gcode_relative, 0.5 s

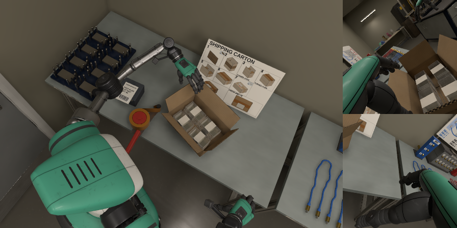R 432 -332 1060, 14 4 -99, 99 6 14, 96, tips 63 -9 115, 21 101 125, 4 109 125, -13 110 121, -28 103 103. L 612 210 1051, 5 -47 -88, -9 88 -47, 96, tips 16 12 123, 21 -106 124, 4 -106 125, -12 -107 122, -28 -104 102. Base. Camera 105 -218 2122, 30 30 -91, 82 -57 8

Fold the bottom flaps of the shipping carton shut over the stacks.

T1 G91 G1 X15.6 Y12.2 Z4.6 A12.2 B4.2 C-10.0 S96.0
T1 M100 (thumb) 14.4 3.0 -8.3
T1 M100 (index) 0.1 7.4 -2.1
